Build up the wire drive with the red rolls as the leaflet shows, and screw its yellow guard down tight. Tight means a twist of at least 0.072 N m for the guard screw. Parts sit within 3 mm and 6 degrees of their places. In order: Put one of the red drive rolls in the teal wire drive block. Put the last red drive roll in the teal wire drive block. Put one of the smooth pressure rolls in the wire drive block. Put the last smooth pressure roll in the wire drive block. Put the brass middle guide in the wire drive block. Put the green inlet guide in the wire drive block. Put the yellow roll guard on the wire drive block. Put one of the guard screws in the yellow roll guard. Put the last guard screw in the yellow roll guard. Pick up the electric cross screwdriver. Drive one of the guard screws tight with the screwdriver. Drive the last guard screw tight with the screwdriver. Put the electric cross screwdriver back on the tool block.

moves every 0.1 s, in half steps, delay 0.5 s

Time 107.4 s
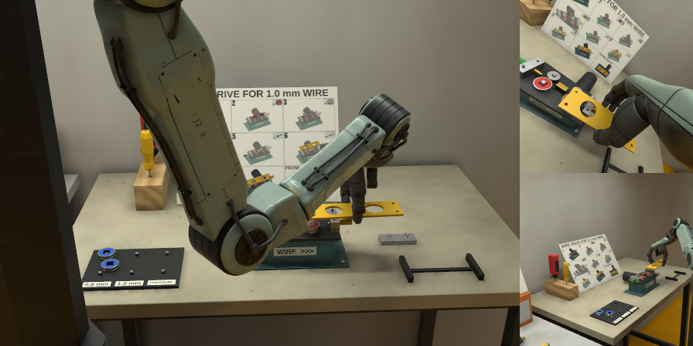C525 R540642517501600500497500600053t520519649i530591650m508591650r487551567e483611433

R468526508
R489526504
R500516500
hold
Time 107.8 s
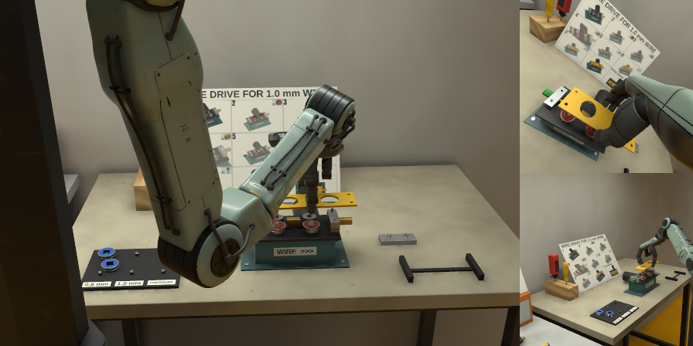C525 R519640522501600500497500600053t520519649i530591650m508591650r487551567e474613429

hold
hold
hold
hold
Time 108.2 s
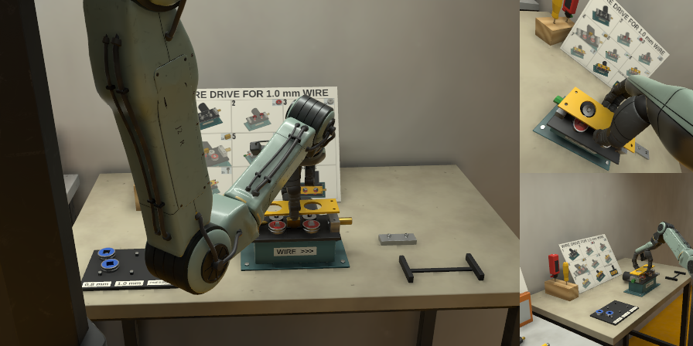C525 R514645523501600500497500600053t520519649i530591650m508591650r487551567e472613427

hold
R501500498502500501500
R502504497502498504500
R502510497502498504500
R501514498
R500516497502500501500
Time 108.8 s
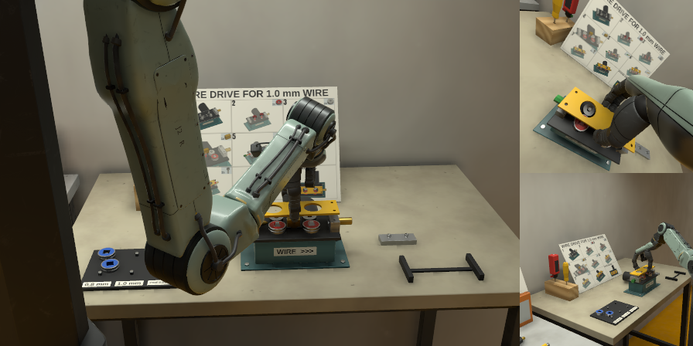C525 R514645523500600500497500600053t520519649i530591650m508591650r487551567e472613427

R500514497
hold
R498506499
hold
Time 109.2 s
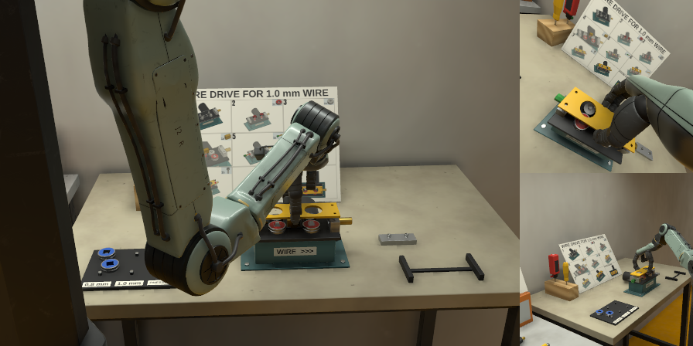C525 R515647523498600501496499600053t520519649i530591650m508591650r487551567e472613426

hold
R501500498t500512498i500493499m499494499
Rt500504500i500498500m500498500
Rt500499500i500501500m501500500
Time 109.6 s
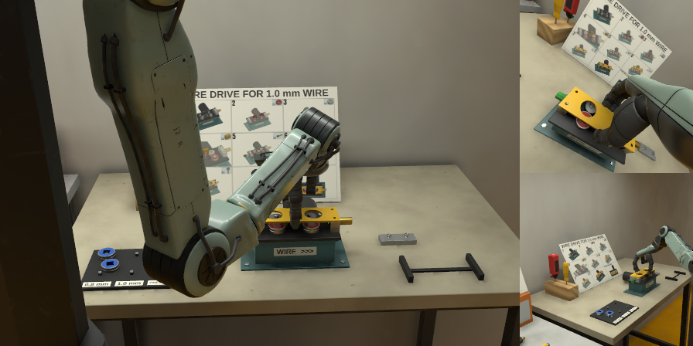C525 R515649523498600502496498600053t520520649i530592650m508592650r487551567e471614426

Rm501500500
Rt500499500m500501500
Rt500499500i500501500
Rt500497500i500503500m500503500
Rt500494500i500507500m500507500r500499504
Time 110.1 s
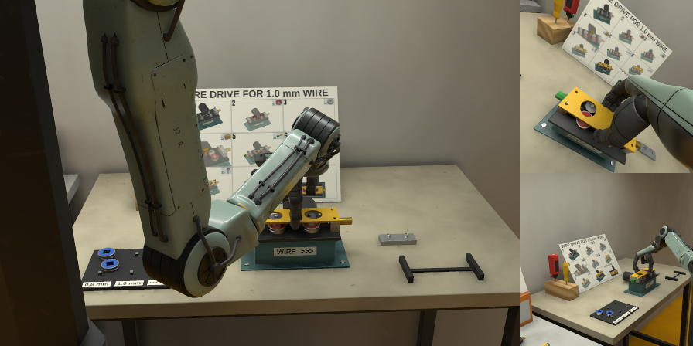C525 R515649523498600502496498600056t520518649i531594650m509593650r487551567e471614426

Rt500493500i500508500m500508500r500497507
Ri500505500m500505500r500497508
Rr500499507
Rr500500505
R500496500
R500482500r500500502
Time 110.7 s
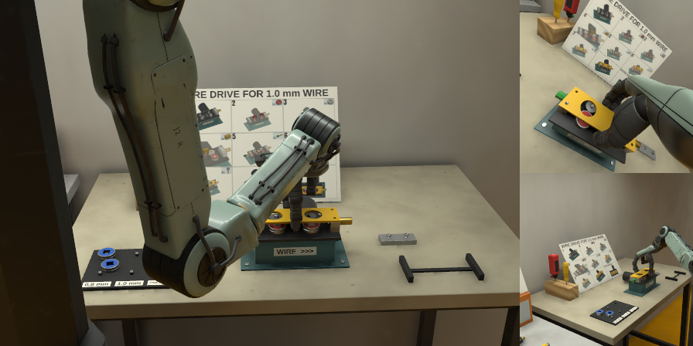C525 R515649523498600502496498600069t520513649i531600650m509600650r487550571e471614426

R503464502
R523450506500500497500
R547448509499502494500
R559464513498504493500
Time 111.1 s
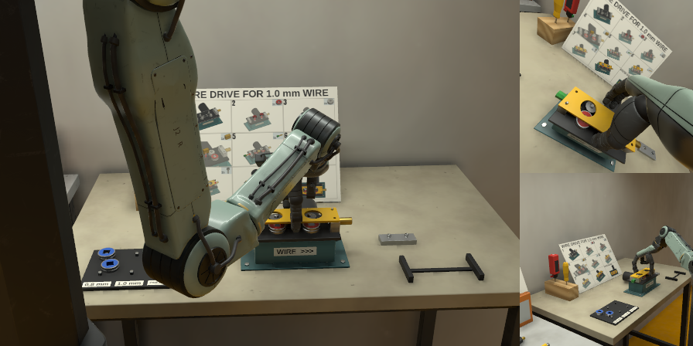C525 R515649523498600502496498600073t520510649i531602650m509602650r487548579e471614426

R560484514498504493500
R545494510
R529496505500502497500
R513498503
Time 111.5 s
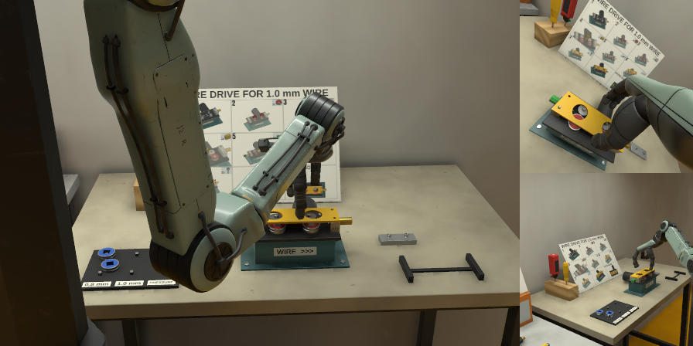C525 R520639524500600502497498600073t520510649i531602650m509602650r487548580e475613430

hold
hold
R500500500
Rt500498500i499503500m499494498
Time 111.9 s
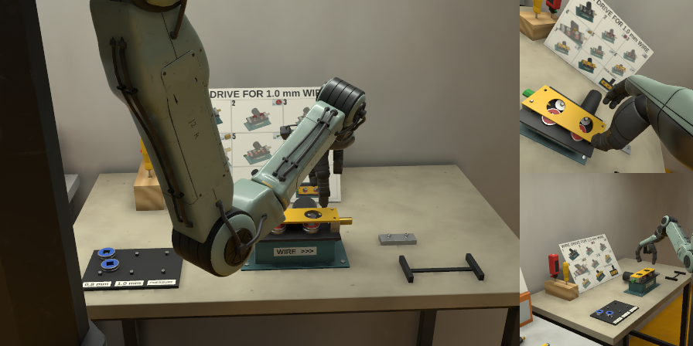C525 R531637526503600501499499600073t520510649i531602650m509602650r487548580e481611436

Rt500491501i496511501m498477487
Rt499483500i493518500m498456463
Rt500481498i493516498m500461454
Rt500487498i493510497m501480458
hold
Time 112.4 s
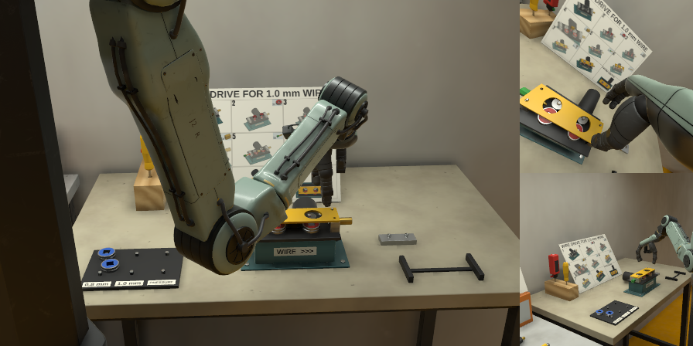C525 R531637526504600501499499600073t520510649i531602650m509602650r487548580e481611436

Rm501499490
hold
R503502500t500505501i500498501
R514508501498508499500t500509501i500495501
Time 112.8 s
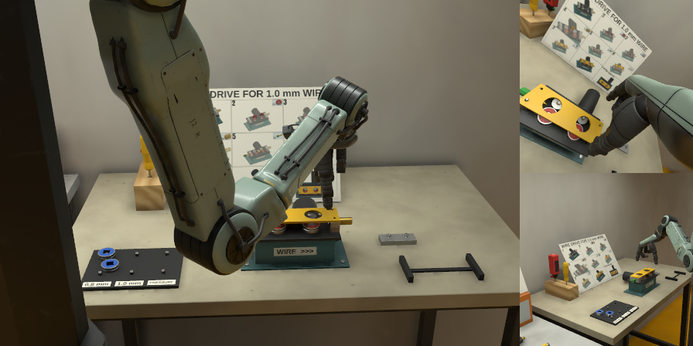C525 R531637526504600501499499600078t519491648i523621650m507555606r487548580e481611436

R528514504500518497500t500511501i500492502
R543524506498528496500t500511500i500491501
R558534507498538496500t500510500i500490500
R567538509498544496500t500510500i500490500
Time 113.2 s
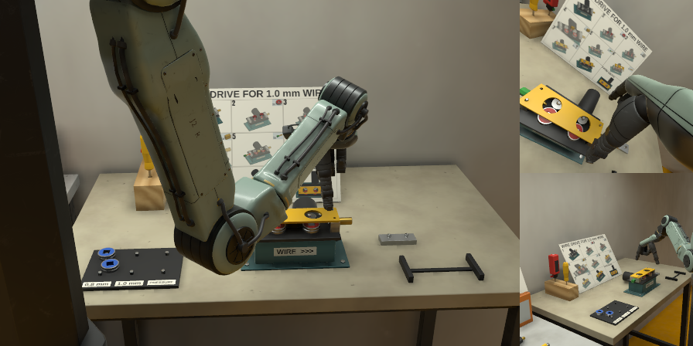C525 R531637526504600501499499600082t519487648i520625648m508552590r487548580e481611436

R571540510498546493500t500509498i500490500
R575540511498548493500t500510491i500490495
R574540510498548493500t501511483i500490489
R570538512498546493500t502509483i501491485
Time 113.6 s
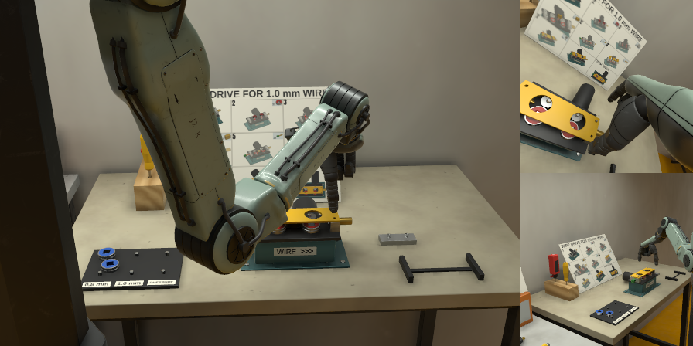C525 R539641527505600499516500599062t520502649i520614650m508552590r487548580e482611437

R565536511498542493500t501504490i502492486
R557530509498536493500t501503496i502496492
R545524507499528494500i500501501
R532516505499520494500t501505499i500499503m500500498r500500499
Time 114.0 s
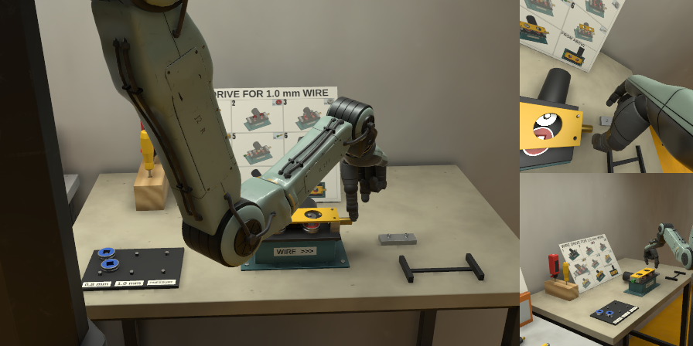C525 R555650529507600494550502587041t520516643i520599647m508552590r487548580e485609441

R520510503499514494500t500500501i499500500m499500500r500501500
R509506502500508497500t499500502i500496497m500500499r500500499
Rt500498500i500501498m500500501r500500501
R500500500t500498500i500502500
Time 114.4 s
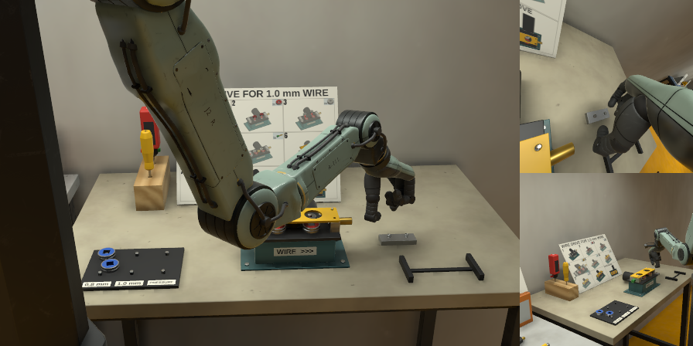C525 R568658531507599490573502568029t522523629i522590631m508552590r487548580e491606448

Rt500502499i500498500m500500499r500500499
Rt500506498i501493498m500500496r500500496
Rt501509497i502491496
Rt500498500i500502499m500500502r500500502
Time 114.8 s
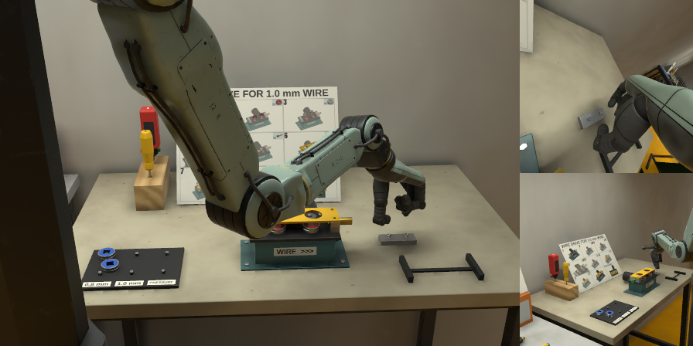C525 R572660532508599489579500561027t522525630i522588632m508552589r487549579e492605450

hold
hold
hold
Rt500499500
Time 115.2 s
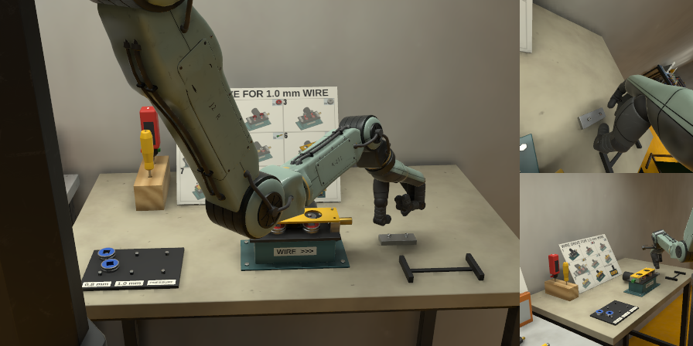C525 R572660532509599489579500561019t522529628i523583630m508552586r487549576e492605450

hold
R500502500t500502500i500498500
R498510503t500506500i500495500
R494522508t500509500i501492500
R493528509t500510500i501490500
R492530507t500498500i500499500
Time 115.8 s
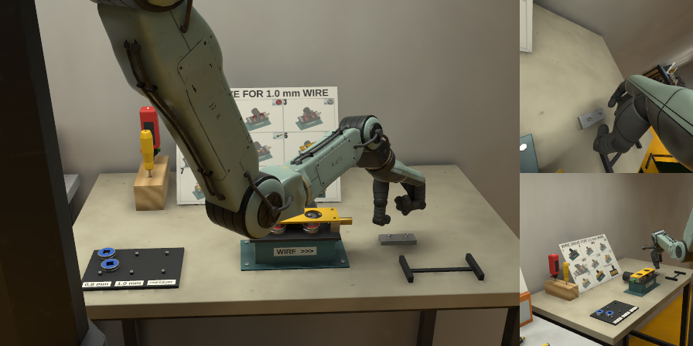C525 R572660532509599489579500561027t522524629i522588630m508552589r487549580e492605450

R495530503t500499499i500499499m500500497r500500497
R497528500t500496500i500497500m500500501r500499500
R500522500t500502500m500500501r500500501
R500516500t500504500
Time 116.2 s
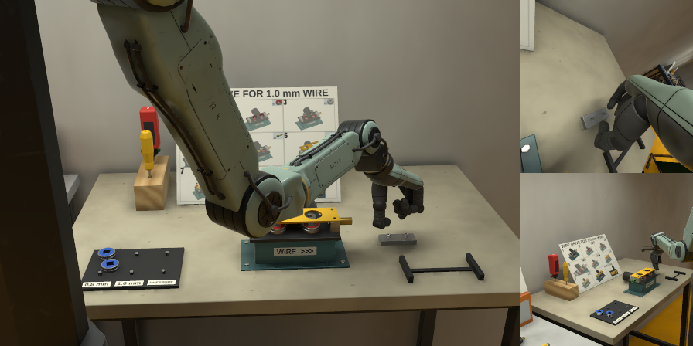C525 R571664533509599489579500561014t522533629i523580630m508552589r487549580e491604451

R500508500
Rt500504500
Rt501500500i500498500r500500499
Rt501501499i501497499m500500497r500500497
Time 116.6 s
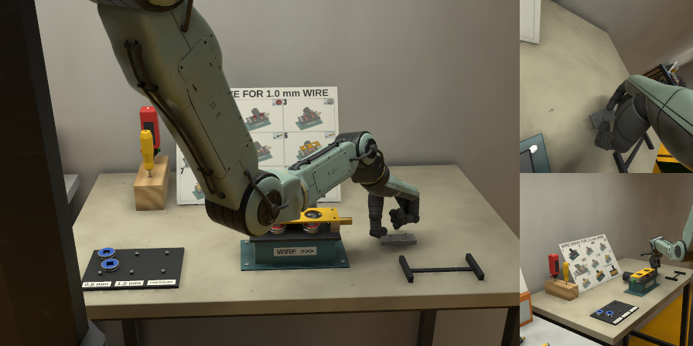C525 R571670534509599489579500561014t522531629i523577630m508552589r487548579e491604451

Rt500501500i500497500m500500501r500499500
Rt499504500i500496500m500500501r500500501
Rt499504501i500496501
Rt500504500i501495500
Ri501495500
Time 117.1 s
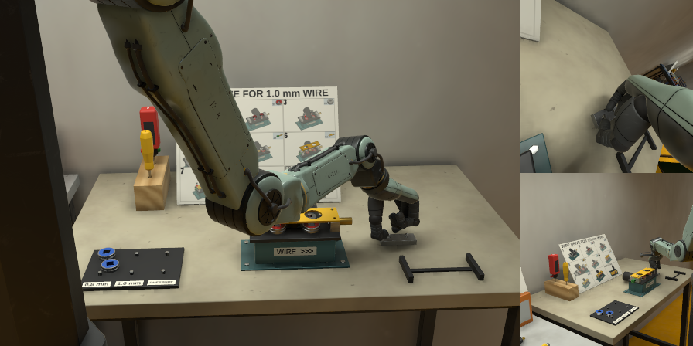C525 R571671534509599489579500561009t522535629i524575630m508552589r487549579e491604451

Rt500503500i500495500
Rt500504500i500495500
Rt500504500i500496500
Rt500504500
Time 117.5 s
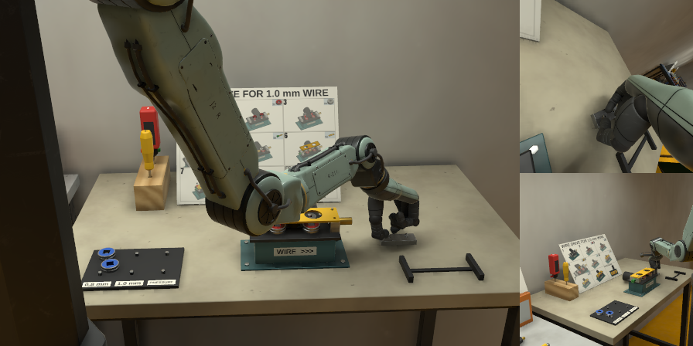C525 R571671534509599489579500561003t522539629i524570631m508552589r487548580e491604451

Rt500501499i500498499
Rt501503497i501496497m500500497r500500497
Rm500500496r500500496
Rt501505498i501495498m500500496
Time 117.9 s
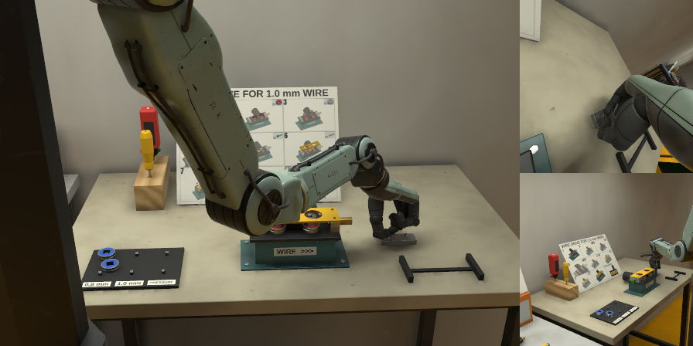C525 R571671534509599489579500561000t522543629i525565631m508552589r487548580e491604451

Rm500500496r500500497
R500496500m500500496r500500497
R500484500m500500496r500500497
R498464499m500500496r500501497
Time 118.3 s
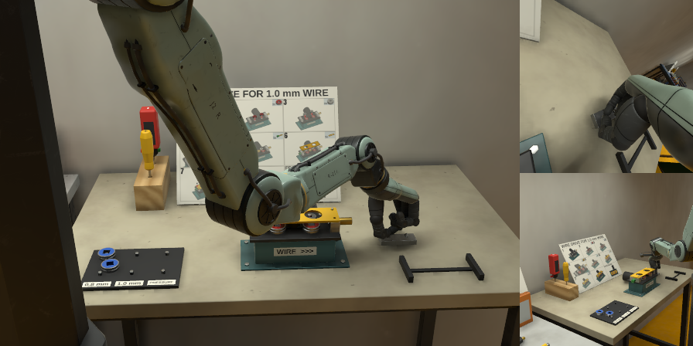C525 R571671534509599489579500561000t522543629i525564631m508552588r487549578e491604451

R491440495
R476424491m500501498r500501498
R455426483
R434436474i501495497r500501498
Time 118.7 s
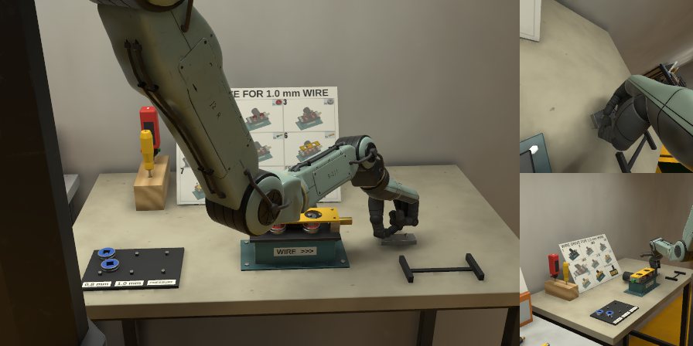C525 R571671534509599489579500561000t522543629i525564632m508553582r487549574e491604451

R422448469
R418454469
R418456469
R422462469
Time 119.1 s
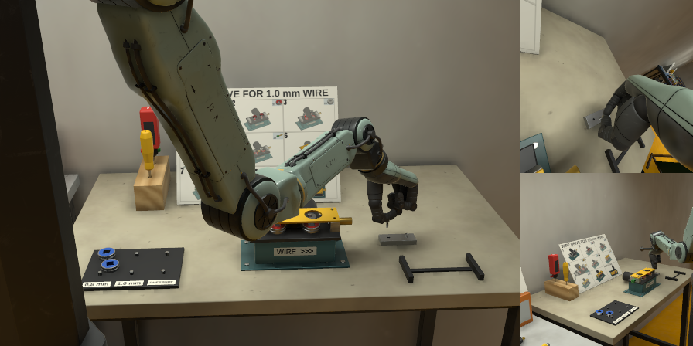C525 R567657532509599489579499561000t522543629i525564632m508553579r487550571e487607447

R434484474
R451504482
R475518490
R492522497
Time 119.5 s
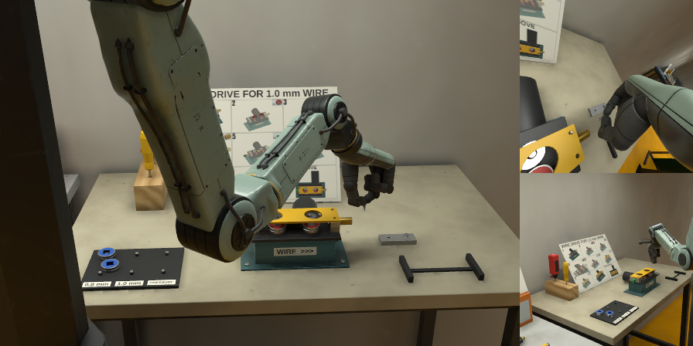C525 R550645525510599490579499561000t522543629i525564632m508553578r487551569e477611438

R500514500
hold
R500500500
hold
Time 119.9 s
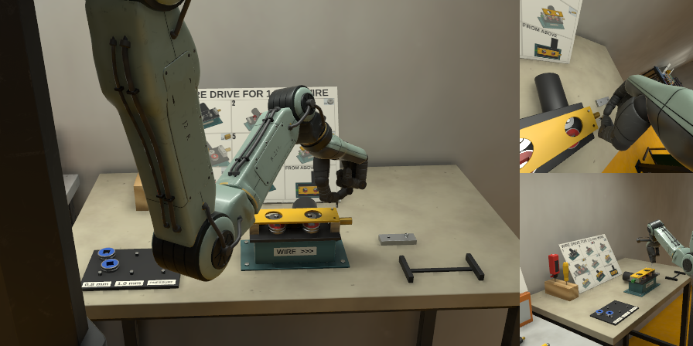C525 R537642520509599489579499561000t522543629i525564632m508553578r487551569e472613432

hold
hold
hold
R501504496
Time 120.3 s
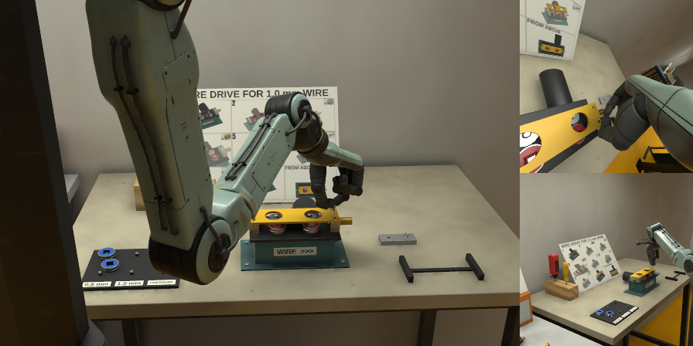C525 R537645520509599489579500561000t522543629i525564632m508553578r487551569e472613432

R503506492
R503508492
R502508494
R501508498
R500508500
hold
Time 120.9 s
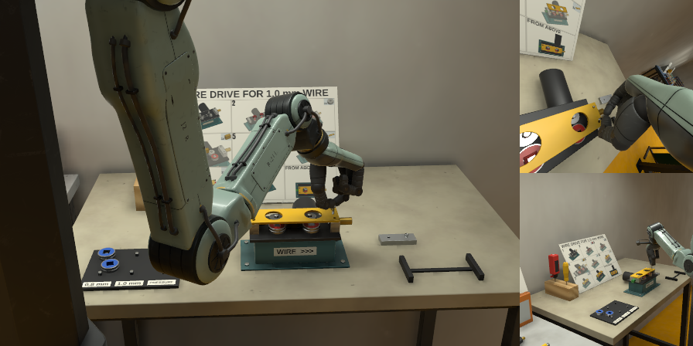C525 R537646519509599489579500561000t522543629i525564632m508553578r487551569e472613431

hold
hold
R500504500
R500508500
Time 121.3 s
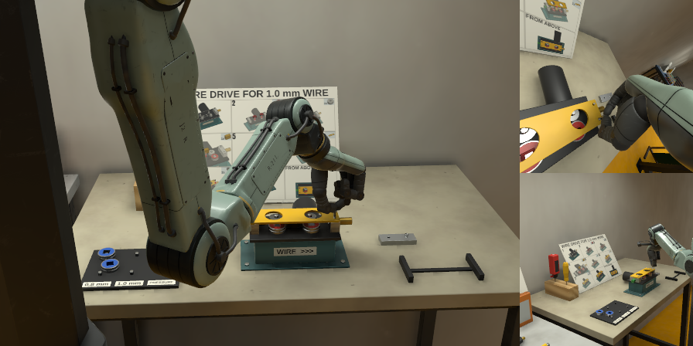C525 R538647518509599489579500561000t522543629i525564632m508553578r487551569e471613430

R500506500
hold
hold
Rt501503499i501496498
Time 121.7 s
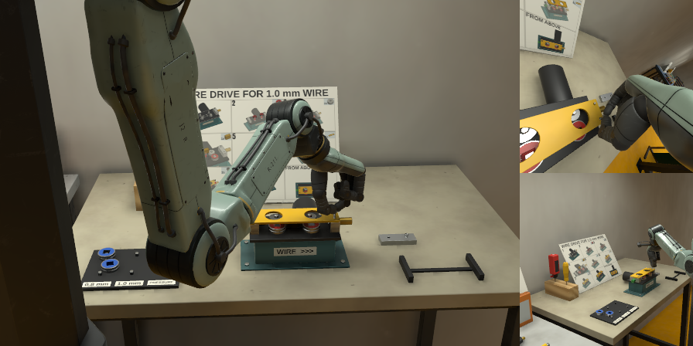C525 R537648518509599489579500561000t522543629i525564632m508553578r487551569e471613430

Rt500501499i500499499
Rt500499500i500501500
hold
Rt500499500i500502500
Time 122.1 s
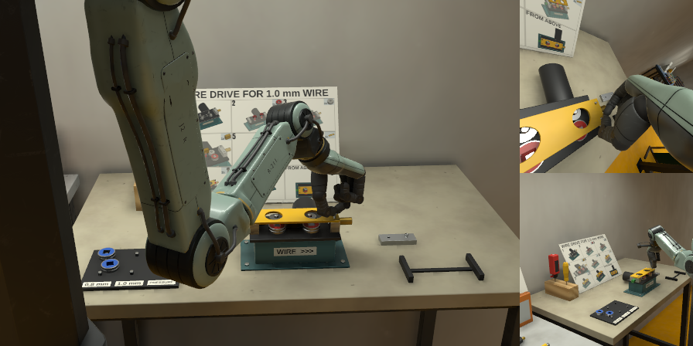C525 R537649518509599489579500561000t522543629i525564632m508553578r487551569e471613430

Rt500496500i499506500m500499505r500499504
Rt500494499i499509499m500500507r500499506
Rm500500507r500499507
Rt500498500m500500506r500499506
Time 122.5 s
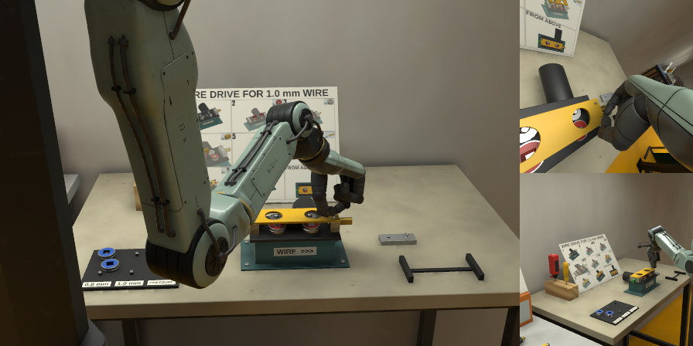C525 R537649518509599489579500561000t522542629i525565631m508553578r487551569e471613430

Rt500501500r500499504
R500498500
R500482500m500500501r500500501
R506468502t500499500i499502500
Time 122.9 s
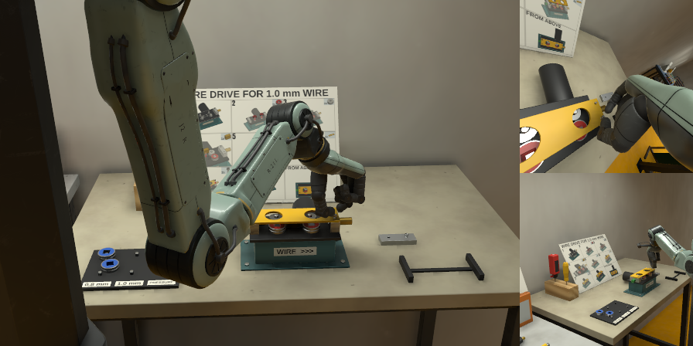C525 R537649518509599489579500561007t522537628i524573631m508553585r487549575e471613430

R531470509t500495500i499506500
R559482516t501491500i499509500
R577506522t501490500i499510500
R585532524t500491502i499508500
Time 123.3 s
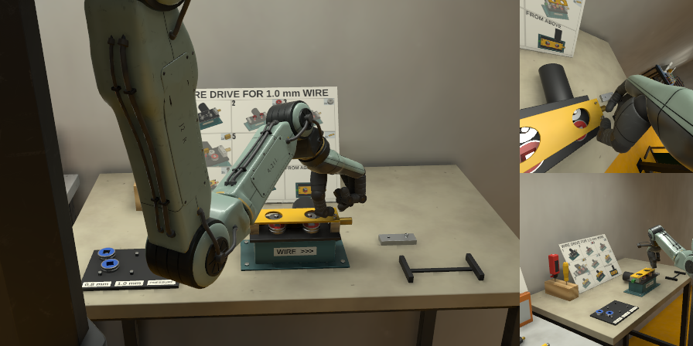C525 R538647518509599489579500561006t522538628i524574631m508553589r487548579e471613430

R587542525t499495501i499505500
R587542525
R585540524503500500500t500499499
R582540521
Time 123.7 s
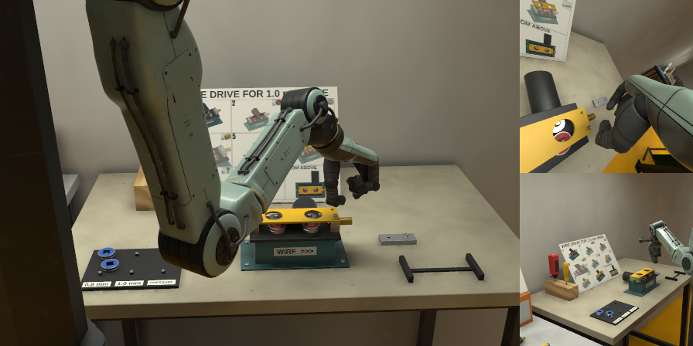C525 R549644522509599489579500561019t523529628i523583631m508553589r487549579e478611437

R571536520
R556528516
R538518510
R523512506
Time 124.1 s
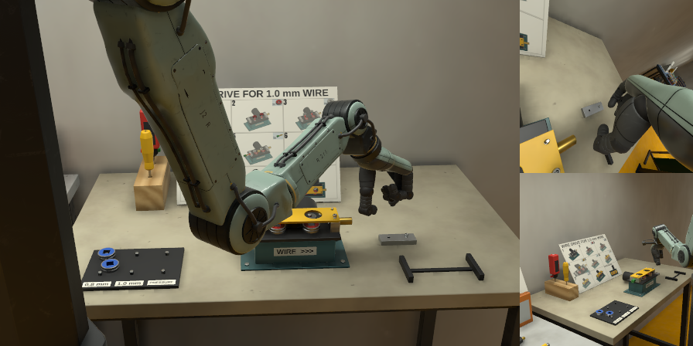C525 R568653528507599488579501561027t522525629i522588631m508553589r487549579e489607446

R509506505
R502502501
hold
hold
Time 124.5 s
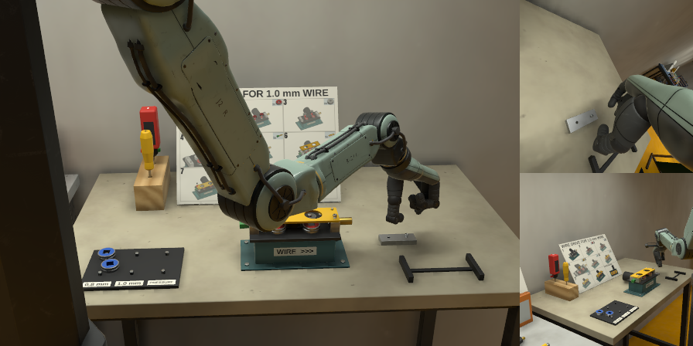C525 R581660531507599489579501561027t522524629i522588631m508553589r487549579e497602453

R500500500
hold
hold
hold
hold
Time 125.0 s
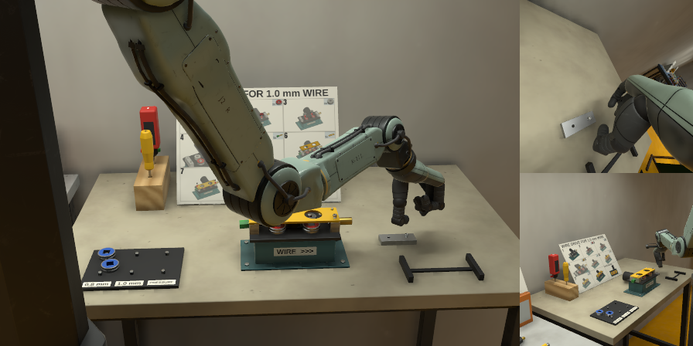C525 R582660532508599489579500561027t522524629i522588631m508553589r487549579e498601453

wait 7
R496510505t500503500i500496500
R494522511500500497500t500507500i501493500
R493528512t500510500i501490500
R493530509500500500500t500510500i501495500
R496528505i501495500
R499526502t500495499i500498499
R500522500t500496499i500496499m500500496r500500497
R500516500t500498500i500498500m500500501r500500501
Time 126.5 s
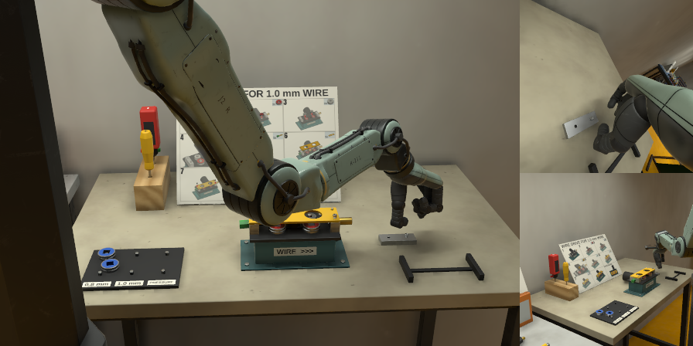C525 R582664533509599489579500561020t522529629i523583631m508553589r487549579e498601454

R500508500t500503501r500500501
Rt500504501
Rt500501500i500499500
R498500499t500502499i500496499m500500497r500500498
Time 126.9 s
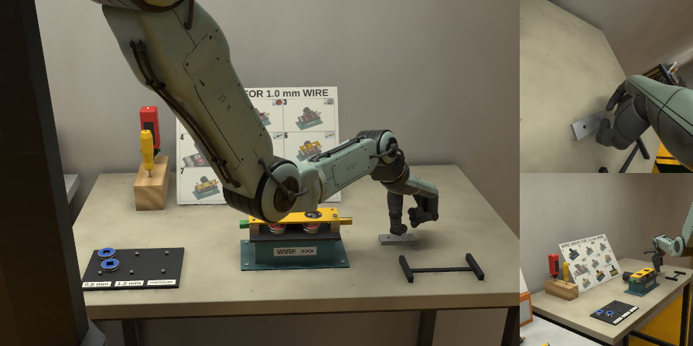C525 R581670534509599489579500561013t522533628i523577630m508553589r487549579e498600455

Rt500502500i500497500m499500500r500500501
Rt500504500i500496500r500500501
Rt500504500i500496500m500500501
Ri501495500
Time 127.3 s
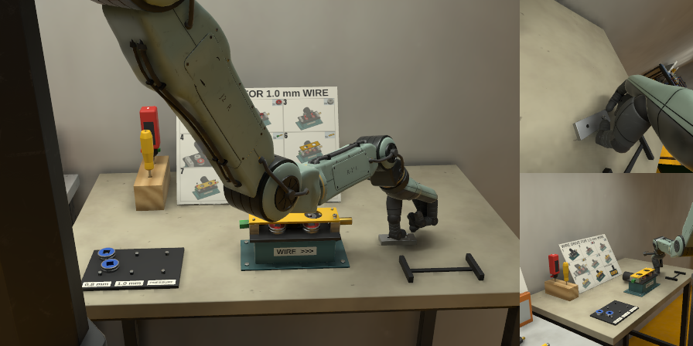C525 R581671535509599489579500561010t522535629i524575630m508553590r487549580e498600455

Rt500503500i501495500
Rt500503500i501495500
Rt500504500i500495500
Rt500504500
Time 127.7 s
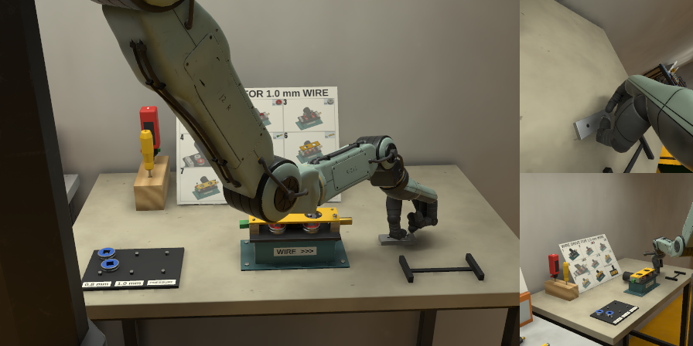C525 R581672534509599489579500561005t522538629i524571630m507552589r487549580e498600455

Rt500501500i499500500
Rt500502498i500498498r500500499
Rt501503498i501496498m500500496r500500496
Ri501496498
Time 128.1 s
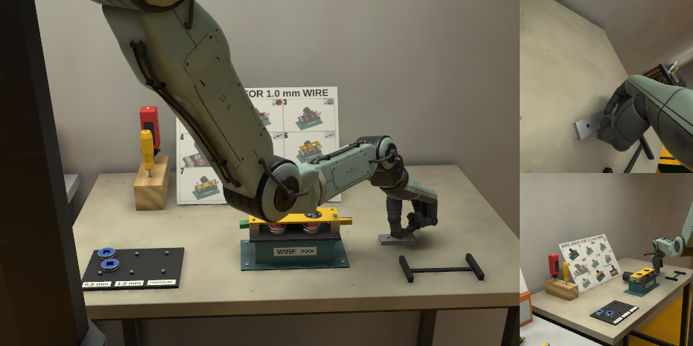C525 R581672534509599489579500561000t522542629i525565631m508552589r487549580e498600455

Rt501504498i501496498m500500496r500500496
Rt500504498m500500496r500500497
Rm500500496r500500497
Rm500500496r500500497
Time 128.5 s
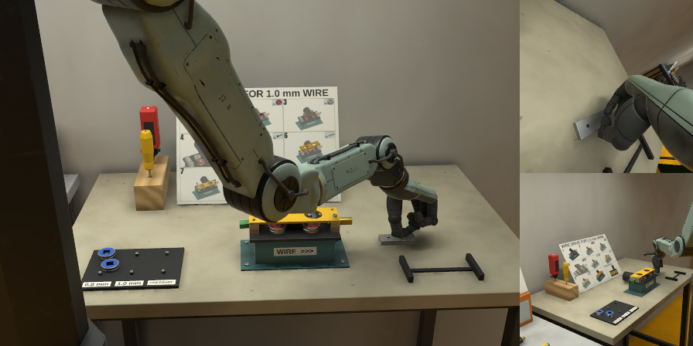C525 R581672534509599489579500561000t522543629i525564631m508552589r487549579e498600455

R500498500m500500496r500501497
R500484500
R499464502
R493440499m500501499r500501498
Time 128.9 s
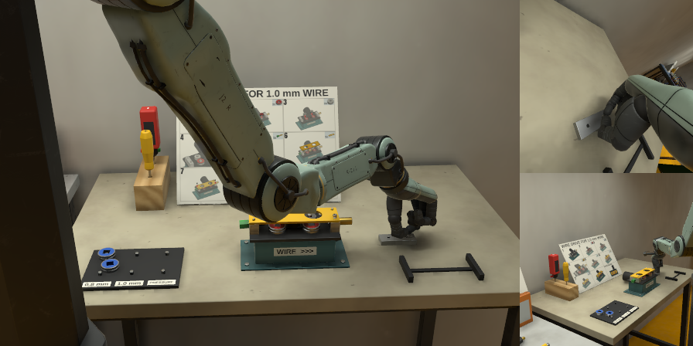C525 R581672534509599489579500561000t522543629i525564631m508553583r487549574e498600455

R481424498
R460424496
R437432493
R421452491
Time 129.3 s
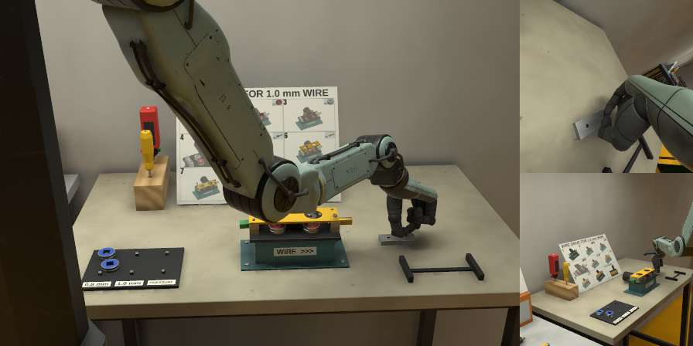C525 R581669534509599489579500561000t522543629i525564631m508553579r487550571e498601455

R409468490
R403478490
R402480492
R403482490
